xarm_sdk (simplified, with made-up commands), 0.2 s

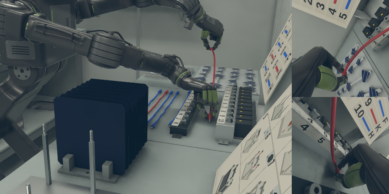R 648 -106 21, 29 -38 -88, 87 -27 40, 0, tips 14 36 124, 16 56 125, 6 44 63, -10 41 57, -21 40 52. L 639 186 197, -1 55 -83, -100 -1 1, 0, tips 16 -35 124, 17 -57 126, 6 -45 63, -10 -43 56, -22 -42 51. Base. Camera 625 -1110 391, -18 94 -31, 98 19 2
right.set_servo_cartesian([648.4, -105.6, 21.0, 155.4, 14.4, 66.1])
right.set_gripper_position(0)
right.move_thumb(14.2, 35.9, 124.1)
right.move_index(16.0, 56.3, 125.4)
right.move_middle(6.4, 44.1, 63.0)
right.move_ring(-10.1, 41.2, 57.1)
right.move_little(-21.4, 40.5, 51.7)
left.set_servo_cartesian([639.2, 186.0, 196.6, 179.7, 33.4, -89.9])
left.set_gripper_position(4)
left.move_thumb(16.1, -35.4, 124.4)
left.move_index(16.5, -56.5, 126.1)
left.move_middle(6.3, -45.1, 62.6)
left.move_ring(-10.4, -43.0, 55.7)
left.move_little(-21.8, -41.7, 50.9)
base.move(0.0, 0.0, 0.0)

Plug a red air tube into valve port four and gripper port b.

right.set_servo_cartesian([648.7, -105.5, 35.8, 155.4, 14.4, 66.0])
right.set_gripper_position(3)
right.move_thumb(17.7, 52.4, 118.7)
right.move_index(19.1, 39.8, 118.9)
right.move_middle(6.4, 45.1, 62.2)
right.move_ring(-10.0, 42.2, 56.2)
right.move_little(-21.4, 41.5, 50.7)
left.set_servo_cartesian([632.4, 184.3, 193.8, 180.1, 30.1, -89.2])
left.set_gripper_position(5)
left.move_thumb(18.0, -46.8, 120.3)
left.move_index(17.6, -46.0, 122.3)
left.move_middle(6.3, -44.9, 63.0)
left.move_ring(-10.7, -43.3, 55.4)
left.move_little(-21.4, -41.7, 51.0)
base.move(-0.1, 0.2, 0.0)
